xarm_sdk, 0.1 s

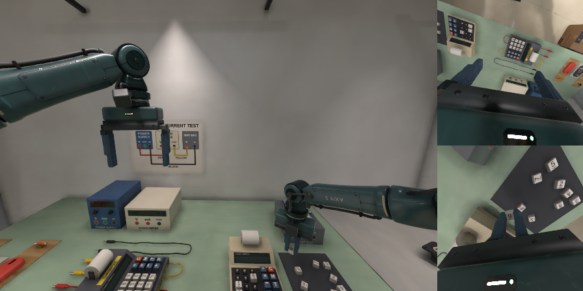R 565 -274 70, 1 0 -100, -64 -77 0, 17. L 485 159 407, 0 0 -100, 0 100 0, 110. Base. Camera 122 -5 513, 98 -5 -20, -5 -100 0
right.set_servo_cartesian([564.8, -273.7, 69.6, -179.8, -0.3, -39.8])
right.set_gripper_position(133)
left.set_servo_cartesian([485.0, 159.3, 406.7, -180.0, -0.1, -179.9])
left.set_gripper_position(850)
base.move(0.0, 0.0, 0.0)

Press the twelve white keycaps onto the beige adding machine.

right.set_servo_cartesian([551.4, -224.8, 94.2, -180.0, 0.1, -27.6])
right.set_gripper_position(71)
left.set_servo_cartesian([484.9, 159.4, 406.8, -179.9, -0.1, -179.9])
base.move(-0.1, 0.1, 0.0)
